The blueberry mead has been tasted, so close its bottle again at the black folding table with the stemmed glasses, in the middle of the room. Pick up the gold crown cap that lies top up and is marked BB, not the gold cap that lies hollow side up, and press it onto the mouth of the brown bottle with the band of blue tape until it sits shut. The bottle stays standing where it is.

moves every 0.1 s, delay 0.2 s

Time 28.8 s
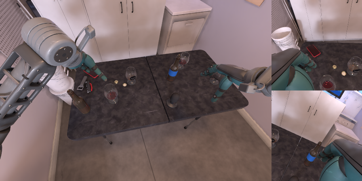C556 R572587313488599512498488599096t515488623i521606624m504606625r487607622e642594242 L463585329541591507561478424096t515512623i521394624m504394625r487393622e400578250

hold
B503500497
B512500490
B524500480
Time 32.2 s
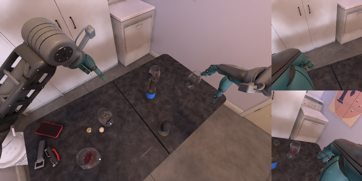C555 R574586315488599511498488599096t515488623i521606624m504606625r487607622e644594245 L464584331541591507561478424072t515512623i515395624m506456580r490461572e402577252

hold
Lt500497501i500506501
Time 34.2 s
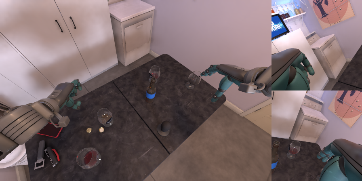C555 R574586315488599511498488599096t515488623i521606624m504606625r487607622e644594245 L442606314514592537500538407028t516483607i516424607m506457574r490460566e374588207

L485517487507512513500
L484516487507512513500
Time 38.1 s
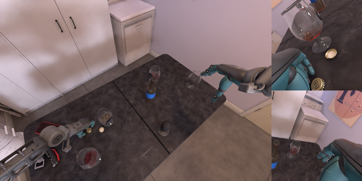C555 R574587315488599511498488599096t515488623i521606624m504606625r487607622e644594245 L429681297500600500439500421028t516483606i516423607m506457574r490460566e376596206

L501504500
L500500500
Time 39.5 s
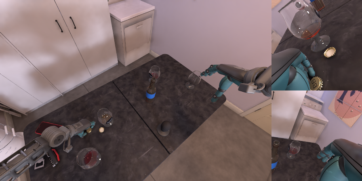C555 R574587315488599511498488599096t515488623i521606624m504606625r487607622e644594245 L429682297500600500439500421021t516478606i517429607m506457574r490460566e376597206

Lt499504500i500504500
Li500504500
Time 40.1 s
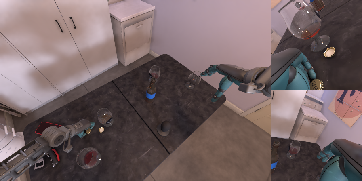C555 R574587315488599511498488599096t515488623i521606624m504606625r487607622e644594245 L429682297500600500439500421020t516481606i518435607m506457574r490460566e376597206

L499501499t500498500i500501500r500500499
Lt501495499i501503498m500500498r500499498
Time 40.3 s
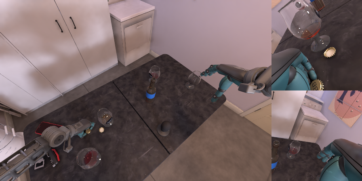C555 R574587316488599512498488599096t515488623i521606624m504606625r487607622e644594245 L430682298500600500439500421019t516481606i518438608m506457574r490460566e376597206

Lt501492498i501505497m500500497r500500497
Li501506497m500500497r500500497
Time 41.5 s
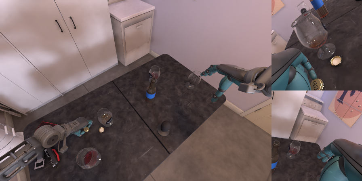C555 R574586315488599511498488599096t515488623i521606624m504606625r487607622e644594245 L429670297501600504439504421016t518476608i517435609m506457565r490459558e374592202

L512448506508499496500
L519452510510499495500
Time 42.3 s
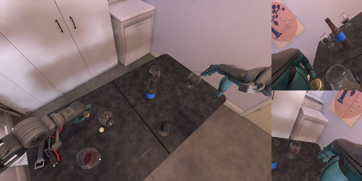C555 R574586315488599511498488599096t515488623i521606624m504606625r487607622e644594245 L444632307513595530443532424016t517476608i517435609m506456563r490458556e372586200

L539471523513499494500
L541474525509498496500
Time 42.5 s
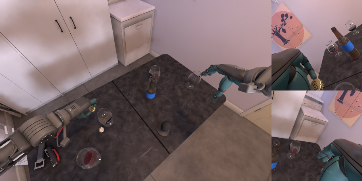C555 R574586315488599511498488599096t515488623i521606624m504606625r487607622e644594245 L452626312517590539446542427016t517476608i517435609m506456563r490458556e374589205

L542478527504498498500
L544483529498498500500
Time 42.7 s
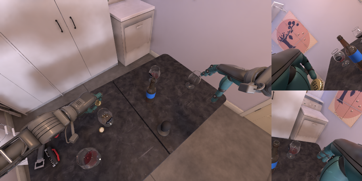C555 R574586315488599511498488599096t515488623i521606624m504606625r487607622e644594245 L460620316520586547449551430016t517476608i517435609m506456563r490458556e376594210

L545488530493497502500e535501557
L546493532488497504500
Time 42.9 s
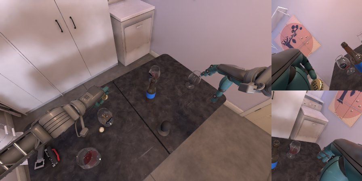C555 R574586315488599511498488599096t515488623i521606624m504606625r487607622e644594245 L468615322521584550451554431016t517476608i517435609m506456563r490458556e381598219

L545497532485497506500
L545499531483498506500t497494496m500499499r500499499
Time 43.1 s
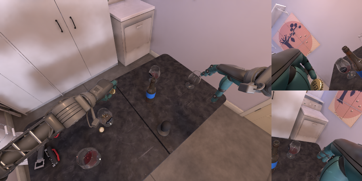C555 R574586315488599511498488599096t515488623i521606624m504606625r487607622e644593245 L480612330518587545452548427016t517476608i517435609m506456563r490458556e393598236

L545499531482498507500
L546500532482497507500
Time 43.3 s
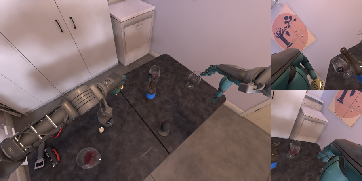C555 R574587315488599511498488599096t515488623i521606624m504606625r487607622e644594245 L487612334515591538451540422016t517476608i517435609m506456563r490458556e397596242

L547501533483497507500
L542504529485498506500
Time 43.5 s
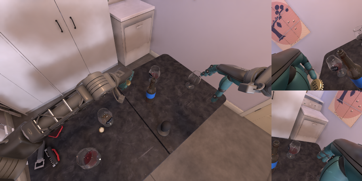C555 R574587315488599511498488599096t515488623i521606624m504606625r487607622e644594245 L498612342509597522451524416016t516476608i517435609m506455562r490457555e416589257

L534507523489499504500e556477520
L524509517493499503500e539477511
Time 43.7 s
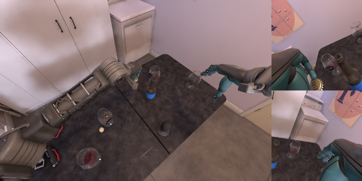C555 R574587315488599511498488599096t515488623i521606624m504606625r487607622e644594245 L505613346505599513451514414016t515476608i517435609m506455562r490457555e423587261

L516509512496499502500e527483506
L509506508e516488504
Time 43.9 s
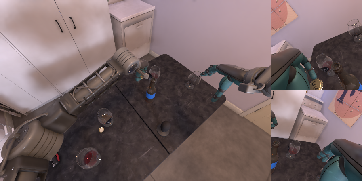C555 R570587314488599512499488599096t515488623i521606624m504606625r487607622e639594242 L510615350502600504451504413016t515476608i517435609m506455562r490457555e431583265

L504503503e506495502
hold
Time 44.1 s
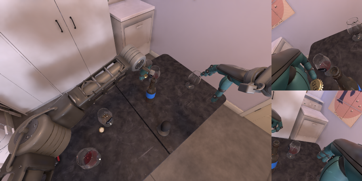C555 R574587315488599511498488599096t515488623i521606624m504606625r487607622e644594245 L517616353500600500452500412016t515476608i517435609m506455562r490457555e442578267

hold
L501501500
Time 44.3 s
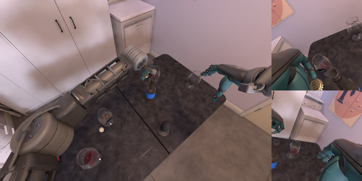C555 R570587314488599512499488599096t515488623i521606624m504606625r487607622e639595242 L514617353500600500451500413016t515476608i517435609m506455562r490457555e439578267

L506502499e503496501
L512504498e506491501
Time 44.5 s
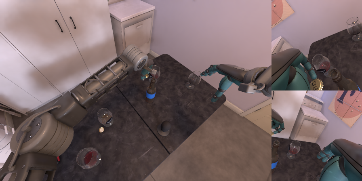C555 R574586315488599511498488599096t515488623i521606624m504606625r487607622e644594245 L518616354500600500452500412016t515476608i517435609m506455562r490457555e443577267

L517504497e509488501
L518505497e511489501
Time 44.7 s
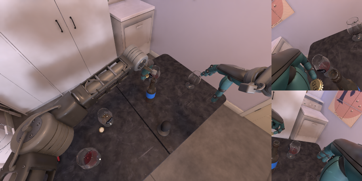C555 R574587315488599511498488599096t515488623i521606624m504606625r487607622e644594245 L518617354500600500452500412016t515476608i517435609m506455562r490457555e444577268

L518506497
L517506497
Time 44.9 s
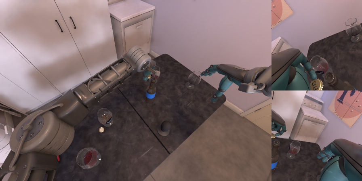C555 R574586315488599511498488599096t515488623i521606624m504606625r487607622e644594245 L522618353500600500452500412016t515476608i517435609m506455562r490457555e446574268

L513507499
L507506501
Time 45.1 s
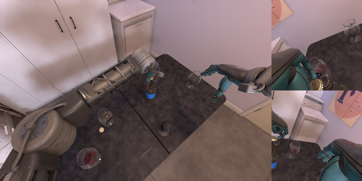C555 R574587315488599511498488599096t515488623i521606624m504606625r487607622e644594245 L525619353500600500452500412016t515476608i517435609m506455562r490457555e448573268

L502504501
hold
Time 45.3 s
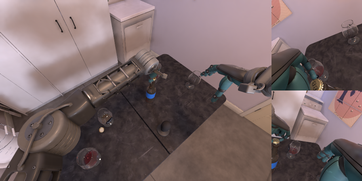C555 R574587315488599511498488599096t515488623i521606624m504606625r487607622e644594245 L529620352500600500452500412016t515476608i517435609m506455562r490457555e451573268

L500500500
hold
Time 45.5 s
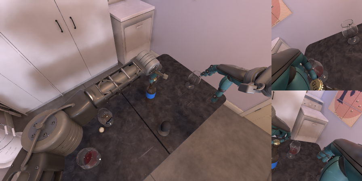C555 R574587315488599511498488599096t515488623i521606624m504606625r487607622e644594245 L529621353500600500452500412016t515476608i517435609m506455562r490457555e452574268

hold
L500501501499500499500
L500502502
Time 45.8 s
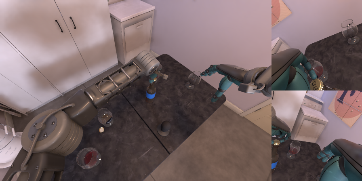C555 R574587315488599511498488599096t515488623i521606624m504606625r487607622e644594245 L529621353500600500452500412016t515476608i517435609m506455562r490457555e452574268

L500503502
L500503502
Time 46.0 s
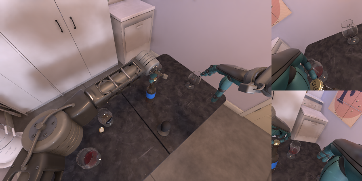C555 R574587315488599511498488599096t515488623i521606624m504606625r487607622e644594245 L529622353501600499452500412016t515476608i517435609m506455562r490457555e452574268

L499503502
L500503502
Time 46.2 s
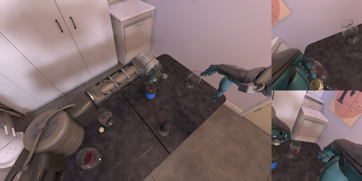C555 R574587315488599511498488599096t515488623i521606624m504606625r487607622e644594245 L529622353501600499452500412016t515476608i517435609m506455562r490457555e452574268

L499504502
L500500500
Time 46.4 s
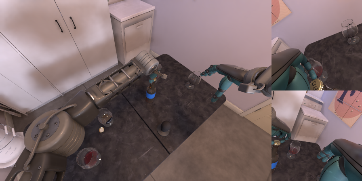C555 R574587315488599511498488599096t515488623i521606624m504606625r487607622e644594245 L529623354501600500452500412016t515476608i517435609m506455562r490457555e453575268

L500500498
hold
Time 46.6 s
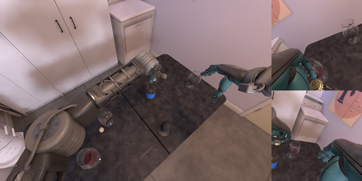C555 R570587314488599512499488599096t515488623i521606624m504606625r487607622e639595242 L526623352501600500451500413016t515476608i517435609m506455562r490457555e449576267

hold
hold
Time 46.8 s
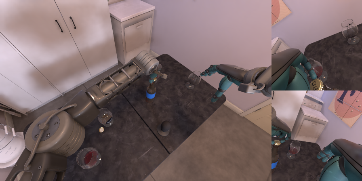C555 R574587315488599511498488599096t515488623i521606624m504606625r487607622e644594245 L529623353501600500452500412016t515476608i517435609m506455562r490457555e453575268

hold
hold
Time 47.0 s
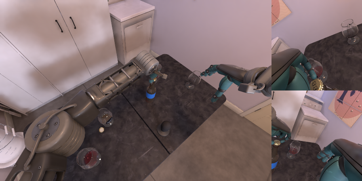C555 R574587315488599511498488599096t515488623i521606624m504606625r487607622e644594245 L529623354501600500452500412016t515476608i517435609m506455562r490457555e453575268

L499501500
L499502500
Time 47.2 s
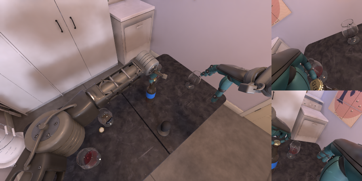C555 R574587315488599511498488599096t515488623i521606624m504606625r487607622e644594245 L529623354501600500452500412016t515476608i517435609m506455562r490457555e453575268

L500503499
L500504499
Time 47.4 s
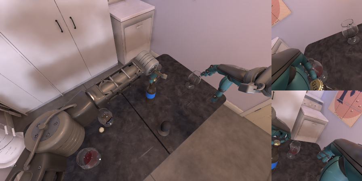C555 R574587315488599511498488599096t515488623i521606624m504606625r487607622e644594245 L529623354501600500452500412016t515476608i517435609m506455562r490457555e453575268

hold
L500505499
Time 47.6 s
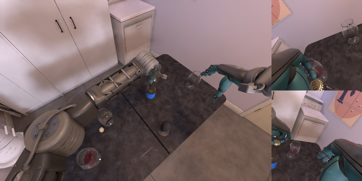C555 R574587316488599512498488599096t515488623i521606624m504606625r487607622e644594245 L529623353501600500452500412016t515476608i517435609m506455562r490457555e453575268

L500506499
L500507499
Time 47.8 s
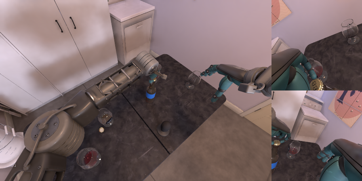C555 R574587315488599512498488599096t515488623i521606624m504606625r487607622e644594245 L529623353501600500452500412016t515476608i517435609m506455562r490457555e452575268

L500500499500500500500
hold
